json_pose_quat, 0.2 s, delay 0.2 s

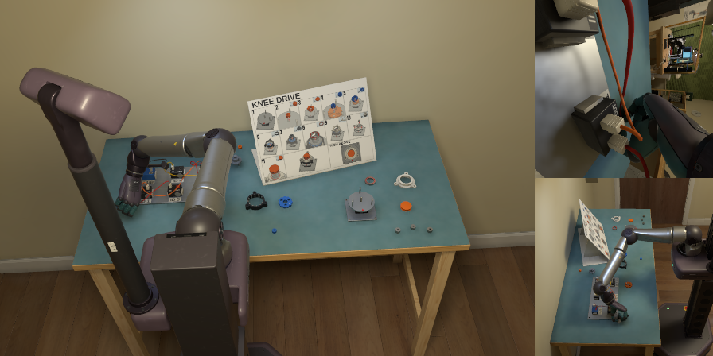R 458 350 3, -1 63 -78, -96 -22 -17, 5, tips 17 33 107, 18 61 108, 7 44 74, -10 40 66, -22 39 60. Base. Camera -791 -227 1429, 69 4 -72, -1 -100 -7
{"arm": {"position": [0.458, 0.350, 0.003], "rotation": [0.264, -0.755, 0.564, 0.204], "gripper": 0.005, "thumb": [0.017, 0.033, 0.107], "index": [0.018, 0.061, 0.108], "middle": [0.007, 0.044, 0.074], "ring": [-0.010, 0.040, 0.066], "little": [-0.022, 0.039, 0.060]}, "base": [0.000, 0.000, 0.000]}

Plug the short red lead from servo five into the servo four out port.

{"arm": {"position": [0.459, 0.350, 0.001], "rotation": [0.264, -0.756, 0.564, 0.203], "gripper": 0.001, "thumb": [0.018, 0.036, 0.104], "index": [0.019, 0.055, 0.105], "middle": [0.007, 0.044, 0.073], "little": [-0.021, 0.040, 0.059]}}
